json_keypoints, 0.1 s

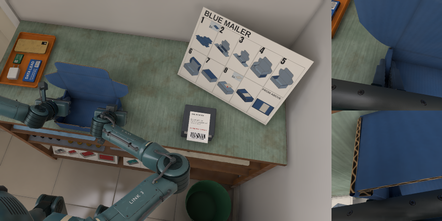R 535 -144 23, 63 2 -78, -4 100 -1, 9. L 528 65 48, 66 4 -75, 3 -100 -2, 8. Base. Camera 156 -402 984, 40 7 -92, 19 -98 1
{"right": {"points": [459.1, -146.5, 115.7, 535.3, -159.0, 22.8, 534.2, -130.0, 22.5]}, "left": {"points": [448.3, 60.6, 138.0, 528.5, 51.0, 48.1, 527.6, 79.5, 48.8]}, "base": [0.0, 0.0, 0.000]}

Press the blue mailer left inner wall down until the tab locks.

{"right": {"points": [457.0, -147.7, 110.4, 534.7, -155.8, 18.7, 533.8, -135.8, 18.4]}, "left": {"points": [449.5, 58.3, 137.1, 529.6, 50.9, 47.1, 528.5, 78.0, 48.0]}, "base": [0.1, 0.1, 0.000]}
